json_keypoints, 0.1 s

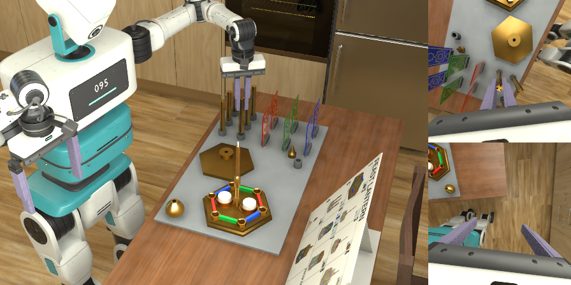R 274 -291 1167, 0 0 -100, 0 -100 0, 128. L 316 412 1019, 0 0 -100, -72 -69 0, 15. Base. Camera 1096 -835 1997, -46 65 -61, 82 57 -1
{"right": {"points": [274.3, -290.5, 1287.3, 274.3, -216.5, 1167.3, 274.2, -364.5, 1167.3]}, "left": {"points": [316.2, 411.7, 1139.2, 303.5, 400.1, 1019.2, 328.7, 424.3, 1019.3]}, "base": [0.0, 0.0, 0.000]}

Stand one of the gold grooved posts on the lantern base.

{"right": {"points": [274.1, -290.9, 1287.1, 274.1, -216.9, 1167.1, 274.1, -364.9, 1167.1]}, "left": {"points": [317.4, 408.7, 1162.2, 309.8, 402.2, 1042.2, 324.2, 416.1, 1042.2]}, "base": [0.2, 0.0, 0.000]}
